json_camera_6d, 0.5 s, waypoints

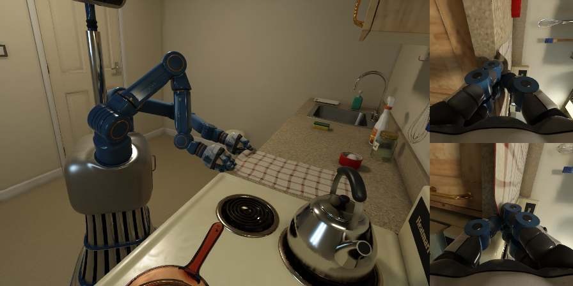R 59 94 955, 87 47 -15, 36 -81 -47, 0, tips 0 -5 115, 17 8 119, -17 8 120. L 159 30 1119, 87 40 -30, 23 -86 -46, 0, tips 0 6 116, 17 -7 119, -17 -8 120. Camera 471, 8 -91 -40
{"right": {"position": [0.059, 0.094, 0.955], "rotation": [0.345, -0.354, 0.869, 0.357, -0.807, -0.471], "gripper": 0.000, "thumb": [0.000, -0.005, 0.115], "index": [0.017, 0.008, 0.119], "middle": [-0.017, 0.008, 0.120]}, "left": {"position": [0.159, 0.030, 1.119], "rotation": [0.442, -0.327, 0.836, 0.232, -0.858, -0.458], "gripper": 0.000, "thumb": [0.000, 0.006, 0.116], "index": [0.017, -0.007, 0.119], "middle": [-0.017, -0.008, 0.120]}}

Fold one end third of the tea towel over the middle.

{"right": {"position": [0.059, 0.094, 0.955], "rotation": [0.345, -0.354, 0.869, 0.357, -0.807, -0.471], "gripper": 0.000, "thumb": [0.000, 0.002, 0.111], "index": [0.015, 0.001, 0.117], "middle": [-0.015, 0.001, 0.116]}, "left": {"position": [0.158, 0.035, 1.121], "rotation": [0.441, -0.327, 0.836, 0.260, -0.844, -0.468], "gripper": 0.000, "thumb": [0.000, -0.003, 0.111], "index": [0.015, -0.003, 0.117], "middle": [-0.016, -0.001, 0.117]}}
